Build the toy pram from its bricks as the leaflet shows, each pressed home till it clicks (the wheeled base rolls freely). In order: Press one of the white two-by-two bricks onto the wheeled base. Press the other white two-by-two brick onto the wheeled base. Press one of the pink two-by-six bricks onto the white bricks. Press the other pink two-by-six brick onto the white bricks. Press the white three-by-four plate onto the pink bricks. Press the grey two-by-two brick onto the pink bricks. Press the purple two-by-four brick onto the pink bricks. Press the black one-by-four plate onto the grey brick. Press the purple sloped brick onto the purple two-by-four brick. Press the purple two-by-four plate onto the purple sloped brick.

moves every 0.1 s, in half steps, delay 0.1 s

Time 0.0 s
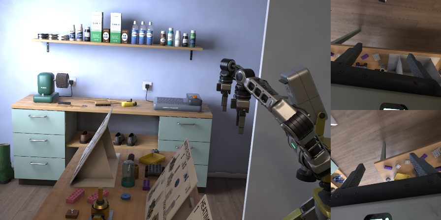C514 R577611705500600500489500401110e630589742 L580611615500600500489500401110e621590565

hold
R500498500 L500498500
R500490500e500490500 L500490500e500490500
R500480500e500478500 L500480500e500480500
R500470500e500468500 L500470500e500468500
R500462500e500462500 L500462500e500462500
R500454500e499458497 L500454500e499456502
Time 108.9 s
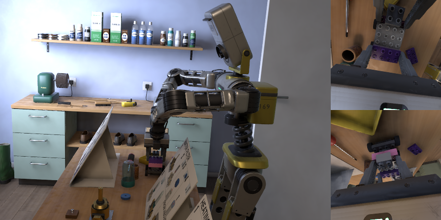C514 R495665671501585448600500502048e516582759 L496666655499597524600500503063e512579579

hold
R501486513
R501474527
R498468547
R495468559500496500500
R493474560500484500500
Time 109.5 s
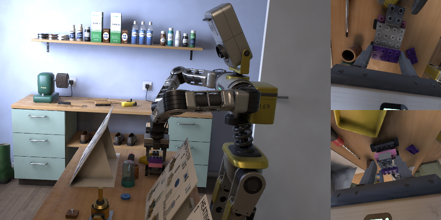C514 R495660679501585448600500502048e521580764 L496666655499597524600500503063e512579579

R492480555500470500500
R491486554500464500500
R492490555502464501500
R491494554506466502500
R486498550511468502500
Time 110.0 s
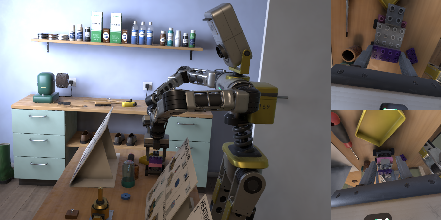C514 R493655694514586451596501529048e528580771 L496666655499597524600500503063e512579579

R484502549516470506500
R483504547518472509500
R482504546519472511500
R479504546519472511503
R479506546518472512500
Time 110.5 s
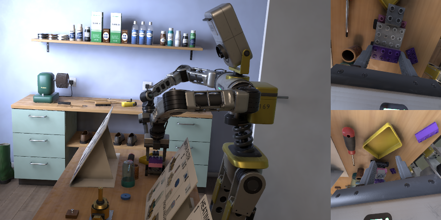C514 R489655707519593469584501554048e527578770 L496666655499597524600500503063e512579579

R477506545517472514496
R474506543517472514500
R473506540516472513500
R470506538514472514500
R467508536513472516500
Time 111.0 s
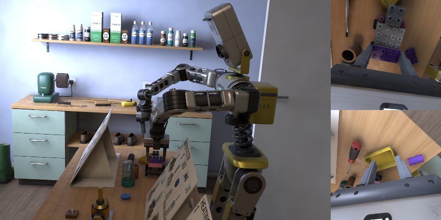C514 R483657718513598487567500574047e526576769 L496666655499597524600500503063e512579579

R463508533512472518500
R461508529512472518503
R460508528512472518500
R457510524511472519496
R457510524508472520500
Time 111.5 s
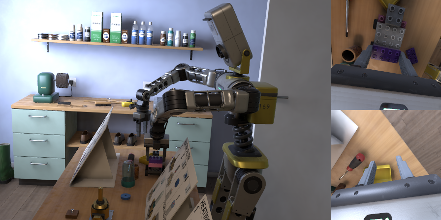C514 R473659726499600500546500589048e525576768 L496666655499597524600500503063e512579579

R458512523508472520500
R458514520507472519500
R457514514506472521500
R455514513506472521500
R453514512504472522500
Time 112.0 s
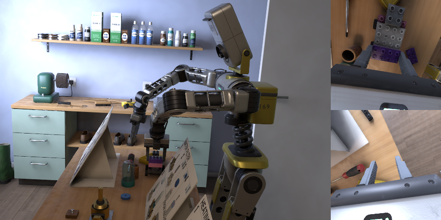C514 R462662731480598504521500598046e525577768 L496666655499597524600500503063e512579579

R453514509503472521500e498504499
R454514508501472520503
R453512505500472522500
R456514504500472522495
R454514501497472522500
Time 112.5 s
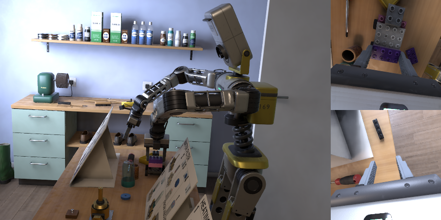C514 R449666734461592498495500600049e525580768 L496666655499597524600500503063e512579579

R452516497497474519500
R444520494498482513500
R437526494498490506500
R440528493
R448524492
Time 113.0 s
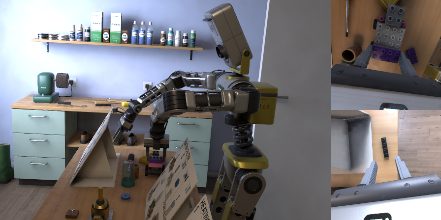C514 R435671733451587489478500597044e520586763 L496666654499597524600500503063e512579579

R461516493
R472510496
R485506497
hold
hold
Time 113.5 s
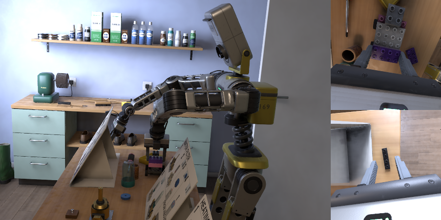C514 R427674731451587489478500597044e515592754 L496666655499597524600500503063e512579579

hold
R491518499499502502496
R481534497500502500491
R478540493500502500500
R481532492500502500495
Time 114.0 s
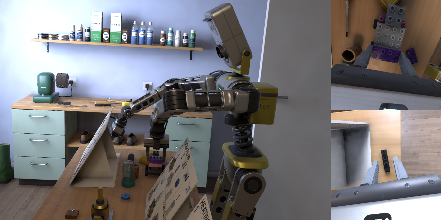C514 R425679731451587489479500598035e513595751 L496666655499597524600500503063e512579579

R489524495
R495516497502502501500
R498508499
hold
hold
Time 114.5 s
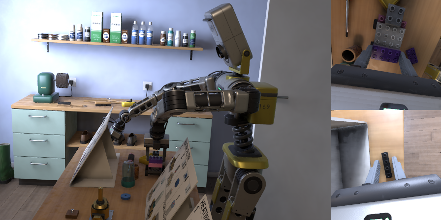C514 R423683730450586490480500598030e512600745 L496666655499597524600500503063e512579579

R498500499500500500496
hold
R499502502500500500496
R499502502500500500496
R500502500500500500496
R498500499500500500496
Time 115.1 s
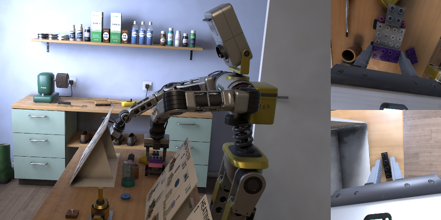C514 R423683730450586490480500598022e512600745 L496666655499597524600500503063e512579579

R500500500500500500496
R500500500500500500496
R500500500500500500496
hold
hold
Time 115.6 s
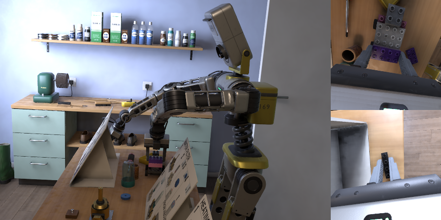C514 R423683730450586490480500598015e512600746 L496666655499597524600500503063e512579579

R499502502
hold
hold
hold
R513490499
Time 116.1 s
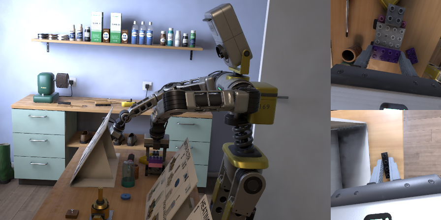C514 R423683730450586490480500598015e512600745 L496666655499597524600500503063e512579579

R530478498
R550474500500502500500
R568480499498504499500
R575484499
R575488499499504497500
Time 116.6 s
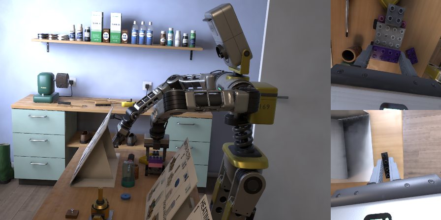C514 R435678730450586491482500598015e516591756 L496666655499597524600500503063e512579579

R578490499
R580494498501504498500
R580496495500504500500e543494540
R577504493500504500500
R575510495
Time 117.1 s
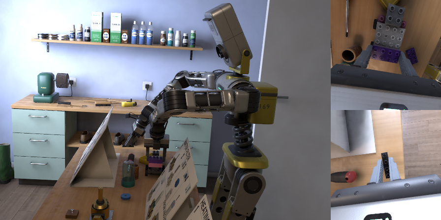C514 R456676729450586493485500599015e527586770 L496666655499597524600500503063e512579579

R573516498500504500500
R563522499
R552526498
R531526497
R513524499
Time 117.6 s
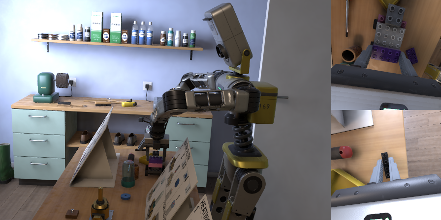C514 R472681728450586494487499599015e536589776 L496666655499597524600500503063e512579579

R502516497499500497500
Re492496497
R499502502500500500500
hold
R500500500
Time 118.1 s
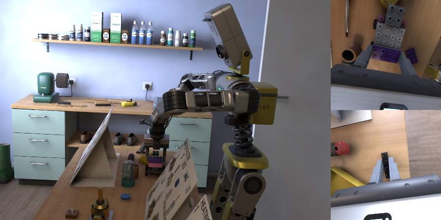C514 R473683728450586494487500599015e536590775 L496666655499597524600500503063e512579579

hold
R498500499
hold
R497502501
R497502501500500500529
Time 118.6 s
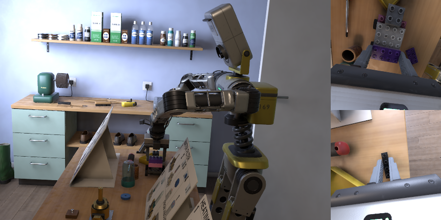C514 R473683728450586494487500599015e536590775 L496666655499597524600500503063e512579579

hold
hold
hold
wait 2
R500486500499502497500
R500474500501506496505
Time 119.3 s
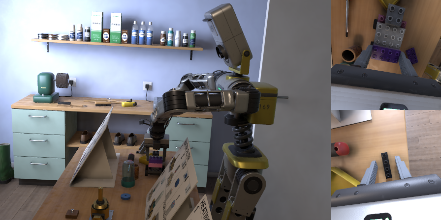C514 R473683728450587494487500599044e536590775 L496666655499597524600500503063e512579579

R502480501501516488500
R502494504501526481500
R502498504499530480500
R505498503499530480503
R505496503499530480500e477490484
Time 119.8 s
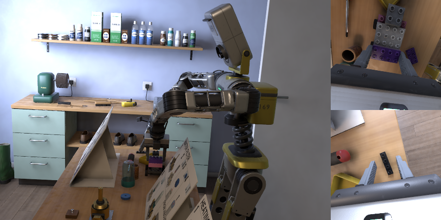C514 R474679729462592502507501600052e533588774 L496666655499597524600500503063e512579579

R503496502497530479503
R505496503496530478500
R506496502494530479503
R504496501494530479500
R504496498492530480504
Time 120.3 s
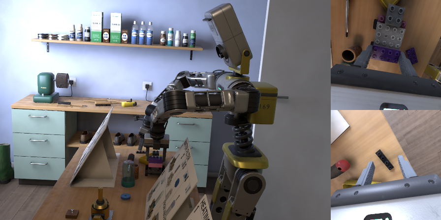C514 R476678729481598506534500594058e529587771 L496666655499597524600500503063e512579579

R504496498491530482500
R506496499491530482503
R504494498491528482500
R504494498488528482503
R501496498488530482500
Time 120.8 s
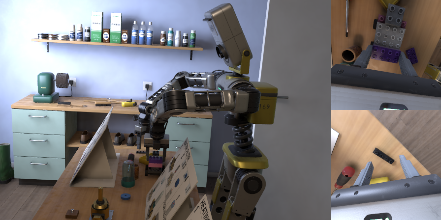C514 R477677729499600500558500581068e526587769 L496666655499597524600500503063e512579579

R500496500487530484503
R499496497486530486500
R498498499486530486503
R498502499484530487500
R499502497483530489503
